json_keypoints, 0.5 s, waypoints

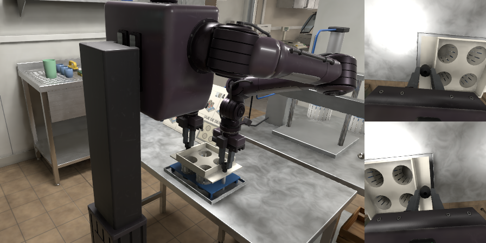R 286 -73 979, 0 0 -100, 1 -100 0, 27. L 285 127 981, 0 0 -100, 0 -100 0, 25. Base. Camera -412 -619 1501, 61 69 -39, 76 -65 4
{"right": {"points": [286.3, -73.2, 1098.8, 285.6, -49.4, 978.9, 285.8, -95.9, 978.7]}, "left": {"points": [284.8, 127.3, 1101.0, 284.9, 104.7, 981.0, 285.1, 150.1, 981.0]}, "base": [0.0, 0.0, 0.000]}

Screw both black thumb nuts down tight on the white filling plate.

{"right": {"points": [288.6, -73.7, 1098.2, 306.7, -63.4, 978.3, 270.2, -82.8, 978.2]}, "left": {"points": [284.4, 127.3, 1100.6, 266.4, 117.3, 980.5, 303.3, 136.9, 980.7]}, "base": [0.2, 0.0, 0.000]}
